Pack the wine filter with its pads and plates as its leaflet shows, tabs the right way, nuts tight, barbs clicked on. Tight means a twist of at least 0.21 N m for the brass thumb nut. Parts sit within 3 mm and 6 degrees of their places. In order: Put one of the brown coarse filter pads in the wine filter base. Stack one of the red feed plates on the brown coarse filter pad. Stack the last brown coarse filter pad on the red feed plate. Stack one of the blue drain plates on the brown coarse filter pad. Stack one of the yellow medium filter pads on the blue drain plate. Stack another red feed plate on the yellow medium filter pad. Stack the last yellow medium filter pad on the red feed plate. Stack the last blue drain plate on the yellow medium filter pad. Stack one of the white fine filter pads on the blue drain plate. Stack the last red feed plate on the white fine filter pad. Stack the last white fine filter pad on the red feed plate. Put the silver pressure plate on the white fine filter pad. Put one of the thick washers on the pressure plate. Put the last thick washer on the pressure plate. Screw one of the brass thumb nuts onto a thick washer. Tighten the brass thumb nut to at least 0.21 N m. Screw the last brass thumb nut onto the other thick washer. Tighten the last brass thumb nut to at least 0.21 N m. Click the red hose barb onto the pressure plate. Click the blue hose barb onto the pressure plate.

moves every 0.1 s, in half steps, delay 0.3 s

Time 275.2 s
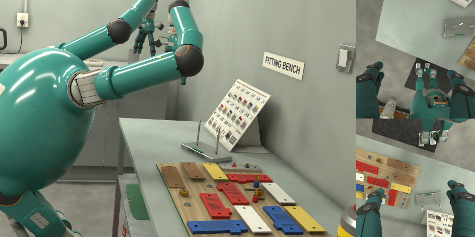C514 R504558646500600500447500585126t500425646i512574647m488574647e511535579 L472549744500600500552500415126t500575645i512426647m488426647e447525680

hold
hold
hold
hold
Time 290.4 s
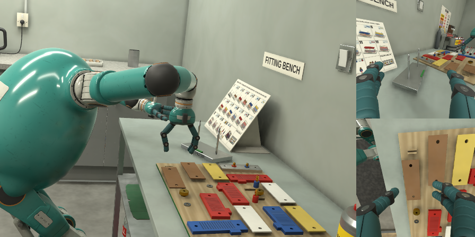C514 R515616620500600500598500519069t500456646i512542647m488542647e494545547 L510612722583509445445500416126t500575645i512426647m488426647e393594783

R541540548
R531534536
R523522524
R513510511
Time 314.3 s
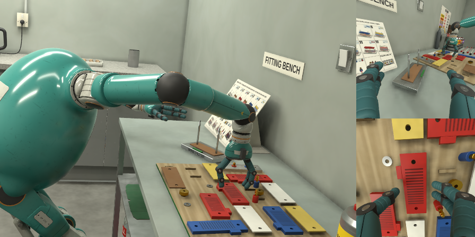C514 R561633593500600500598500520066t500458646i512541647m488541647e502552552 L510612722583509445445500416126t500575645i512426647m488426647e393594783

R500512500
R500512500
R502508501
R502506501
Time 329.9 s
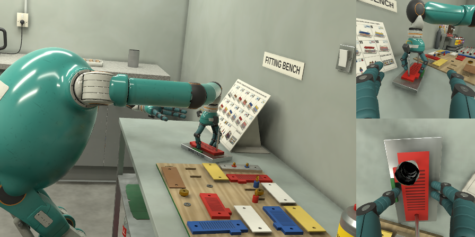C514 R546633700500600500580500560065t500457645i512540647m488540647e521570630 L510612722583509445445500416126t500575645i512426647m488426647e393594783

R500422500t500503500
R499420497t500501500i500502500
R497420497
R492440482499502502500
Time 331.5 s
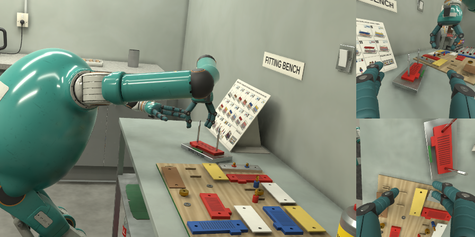C514 R532604666500600500589500545068t500457645i512542647m488542647e523553594 L510612722583509445445500416126t500575645i512426647m488426647e393594783

R473536432501510503500
R473540432501510503500
R475538432504510501500
R475540432504510501500
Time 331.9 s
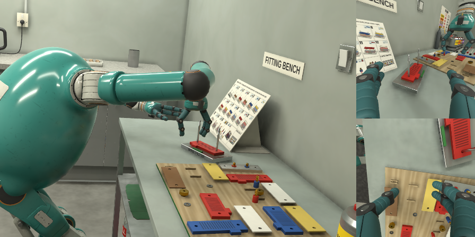C514 R526610651500600502593500538068t500457645i512542647m488542647e518552578 L510612722583508445445500416126t500575645i512426647m488426647e393593783

R472540433501510503500
R471538437501510503500
R471536435504508501500
R473534438504508501500
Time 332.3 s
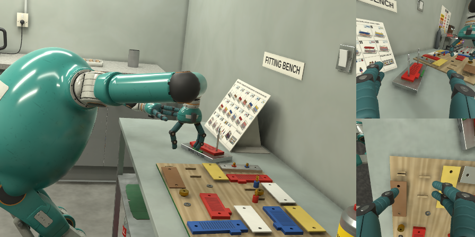C514 R520618636499600504595500530068t500457645i512542647m488542647e510551562 L510612722583509445445500416126t500575645i512426647m488426647e393594783

R475532443502508501500
R479526453502508501500
R486518465502506501500
R491510479500504500500
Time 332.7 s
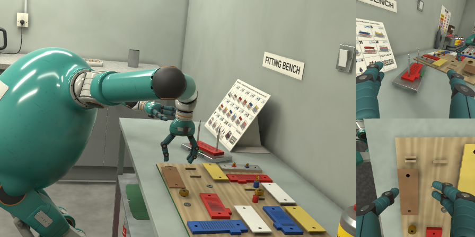C514 R514626623498600506597500524068t500457645i512542647m488542647e499548550 L510612722583508445445500416126t500575645i512426647m488426647e393593783

hold
R499502497
hold
R500500500
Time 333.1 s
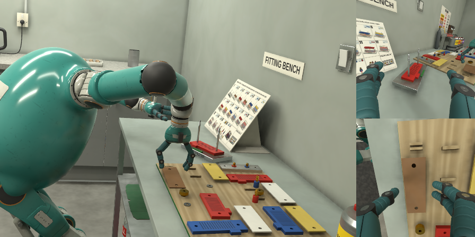C514 R511630616498600507598500520068t500457645i512542647m488541647e492545545 L510612722583509445445500416126t500575645i512426647m488426647e393594783

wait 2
R501502503
R501506503
R499508504t500501500i500499500
R497508503
R497510501m500499500
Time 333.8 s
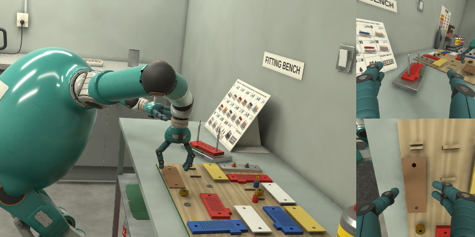C514 R511630616498600506598500520068t500457645i512542647m488542647e492545545 L510612722583509445445500416126t500575645i512426647m488426647e393594783

R500510500
R499510502
R499510502
R499510502
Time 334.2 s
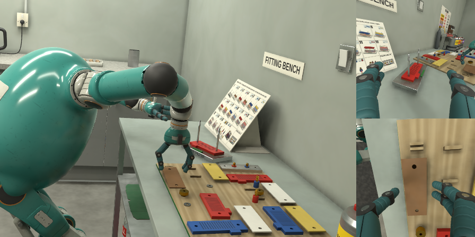C514 R511632617498600506598500520067t500457645i512541647m488541647e493545546 L510612722583509445445500416126t500575645i512426647m488426647e393594783

R502510501
R502508501
R500508500
R498508499
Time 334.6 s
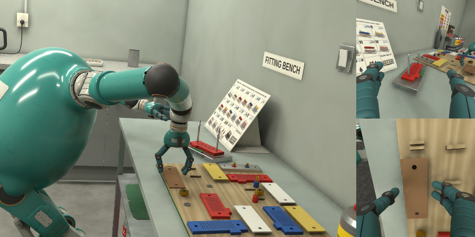C514 R511634617498600506598501520066t500457645i512541647m488541647e494546547 L510612722583509445445500416126t500575645i512426647m488426647e393594783

R498506499
R500504500
R500504500
R500504500
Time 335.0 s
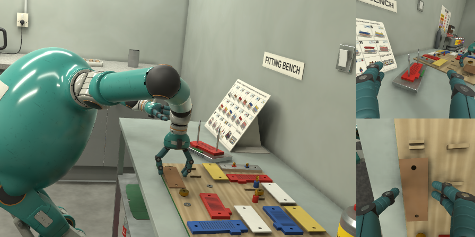C514 R511636617498600506598500520066t500457645i512541647m488541647e495547547 L510612722583509445445500416126t500575645i512426647m488426647e393594783

hold
R500502500
R500502500
R500504500
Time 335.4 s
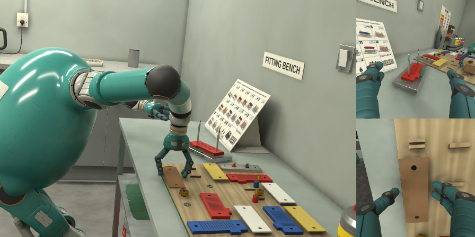C514 R511637617498600506598500520066t500457645i512541647m488541647e495547547 L510612722583509445445500416126t500575645i512426647m488426647e393594783

hold
R499502502
R499502502
hold
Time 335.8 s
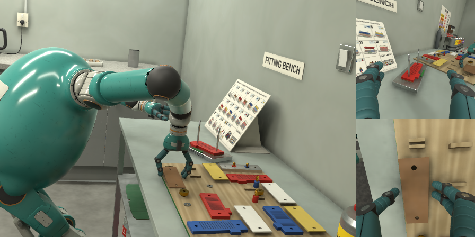C514 R511637617498600506598500520066t500457645i512541647m488541647e496547547 L510612722583509445445500416126t500575645i512426647m488426647e393594783

R500504500m500501500
hold
R500500500m500501500
hold
hold
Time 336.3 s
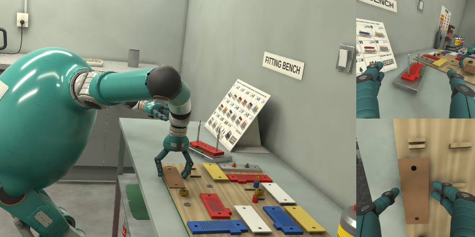C514 R511638617499600506598500520066t500457645i512541647m488541646e496548547 L510612722583509445445500416126t500575645i512426647m488426647e393594783

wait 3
Rt500505500i500495500m500495500
hold
Rt500505500i500495500m500495500
Rt500505500i500495500m500495500
Rt500505500i500495500m500495500
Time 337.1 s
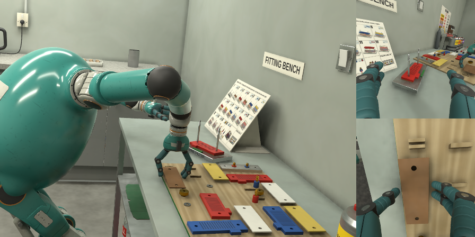C514 R511637617498600506598500520062t500460645i512539647m488539647e496548547 L510612722583509445445500416126t500575645i512426647m488426647e393594783

Rt500505500i500495500m500495500
Rt500501500i500499500m500499500
Rt500505499i500497499m500497499
Rt500509498i500493499m500494499
Rt500512498i500491499m500491499
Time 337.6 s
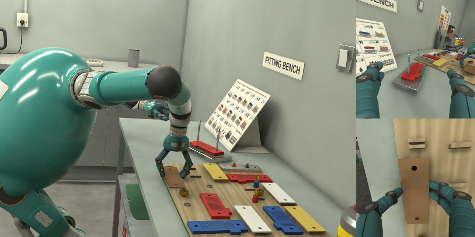C514 R511637617498600506598500520053t500465646i512535647m488535647e496548547 L510612722583509445445500416126t500575645i512426647m488426647e393594783

Ri500491499
R500496500i500490499m500491499
R500484500t500511498
R499468502
R499454502t500509498i500492498m500492498
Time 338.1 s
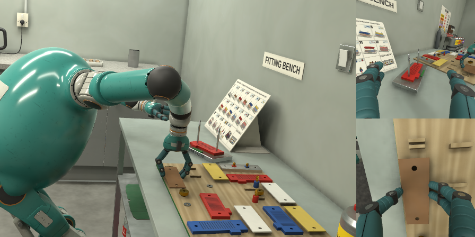C514 R511637617498600506598500520051t500466645i512534647m488534646e496548547 L510612722583509445445500416126t500575645i512426647m488426647e393594783

R500444504500498500500t500508499i500493499m500493499
R500508500500500500500t500500502i500498501m500498501
Rt500500503i500499502m500499502
Rt500500502i500498501m500498501
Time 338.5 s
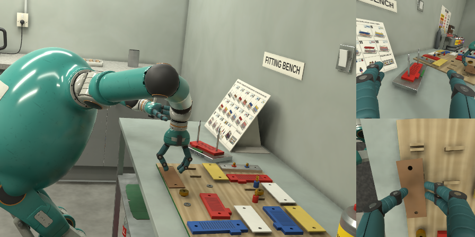C514 R511631617498600507598500520030t500477643i512524645m488525645e494546546 L510612722583509445445500416126t500575645i512426647m488426647e393594783

Rt500503501i500496501m500497501
Rt500505500i500495500m500496500
Rt500505500i500495500m500496500
R500500500t500505500i500494500m500495500
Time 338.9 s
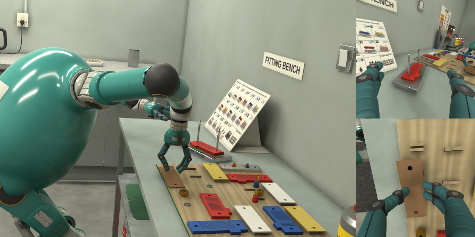C514 R511632617498600507598500520025t500479645i512521646m488522646e494546547 L510612722583509445445500416126t500575645i512426647m488426647e393594783

Rt500505500i500495500m500495500
Rt500505500i500495500m500495500
Rt500505500i500495500m500495500
Rt500505500i500495500m500495500
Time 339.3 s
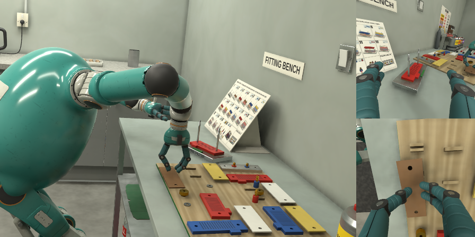C514 R511632617498600507598500520014t500485646i512515647m488517646e494546546 L510612722583509445445500416126t500575645i512426647m488426647e393594783

Rt500505500i500495500m500495500
Ri500495500m500495500
Rm500495500
Rt500501499i500498499m500499499
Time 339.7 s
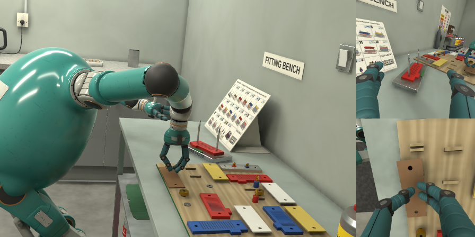C514 R511632617498600507598500520002t500491646i512509647m488511647e494546546 L510612722583509445445500416126t500575645i512426647m488426647e393594783

Rt500506498i500495498m500497499
Rt500510496i500493497m500494498
Rt500510495i500492496m500493497
R499500502500498500500t500504497i500497498m500497498
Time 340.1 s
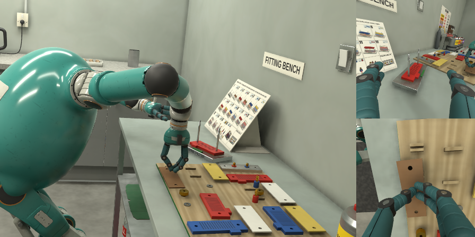C514 R511632617498600507598500520000t500494645i512505647m488506646e494546546 L510612722583509445445500416126t500575645i512426647m488426647e393594783

R498500506t500498499i500501499m500501499
R498500506501496498500t500485501i500512501m500512501
R498502506t500493501i500506500m500505501
R498502506500498500500t500487501i500512501m500511501
